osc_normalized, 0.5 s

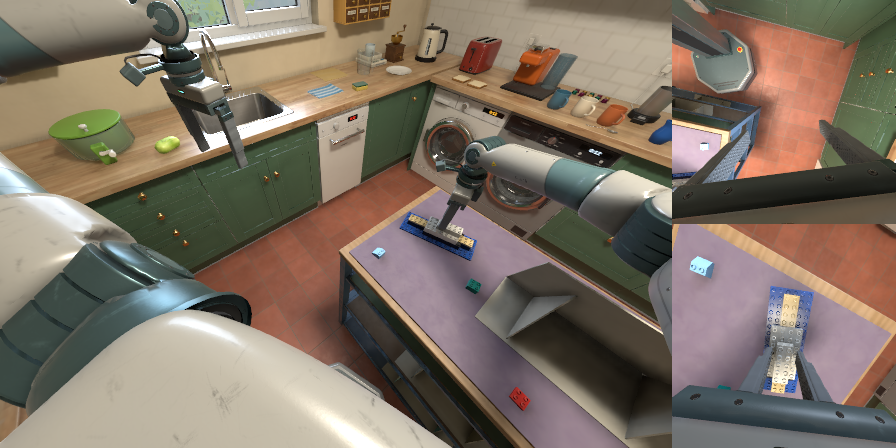R 728 -27 953, 0 0 -100, 100 -5 0, 43. L 400 543 1204, 0 0 -100, 0 100 0, 128. Base. Camera 122 42 1532, 54 32 -78, 51 -86 0

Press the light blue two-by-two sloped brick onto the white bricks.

[-0.029, 0.022, 0.023, 0.000, 0.000, 0.000, 0.32, 0.000, 0.000, 0.000, 0.000, 0.000, 0.000, -1.00, 0.000, 0.000, 0.000]
